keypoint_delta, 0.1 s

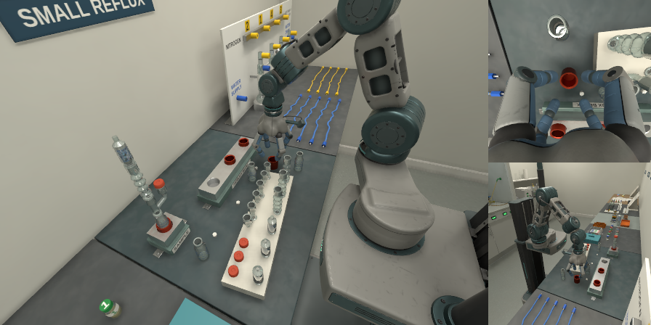R 69 519 654, 0 100 0, -94 0 -35, 63, tips 0 -41 158, 42 0 157, 0 41 157, -41 0 157. Base. Camera 604, -5 66 75, 100 7 0

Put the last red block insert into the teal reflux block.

R504511501505500499495501500t500500500i500500500m500500500r500500500 B500500500
